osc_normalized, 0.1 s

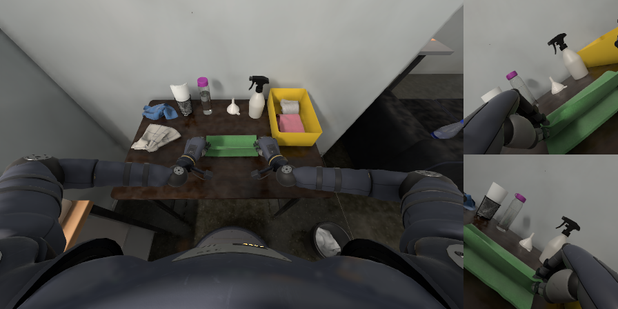R 526 -111 732, 55 22 -80, 79 16 59, 0, tips 15 39 125, 21 53 126, 3 49 126, -13 47 121, -28 49 109. L 525 111 731, 55 -22 -80, -79 16 -59, 0, tips 14 -39 125, 22 -54 127, 3 -52 127, -13 -47 122, -28 -49 109. Base. Head 0 57. Camera 120 0 1301, 54 0 -84, 0 -100 0

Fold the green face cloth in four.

[-0.012, 0.000, -0.030, 0.005, -0.019, -0.007, 1.00, 0.000, 0.000, 0.000, 0.000, 0.000, 0.000, 0.000, 0.000, 0.000, 0.000, 0.000, 0.000, 0.000, 0.000, 0.000, -0.015, -0.001, -0.029, -0.004, -0.013, 0.000, 1.00, 0.000, 0.000, 0.000, 0.000, 0.000, 0.000, 0.000, 0.000, 0.000, 0.000, 0.000, 0.000, 0.000, 0.000, 0.000, 0.000, 0.000, 0.000, 0.000, 0.000]
